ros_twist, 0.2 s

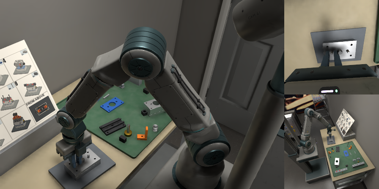R 428 196 62, -1 0 -100, -15 -99 0, 14. Base. Camera -101 662 922, 41 -67 -62, -81 -58 8

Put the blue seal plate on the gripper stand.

twist: {linear: {x: 0.015, y: -0.046, z: 0.098}, angular: {x: 0.01, y: -0.02, z: 0.20}}
gripper: {position: 0.014}
cmd_vel: {linear: {x: 0.000, y: 0.000}, angular: {z: 0.00}}
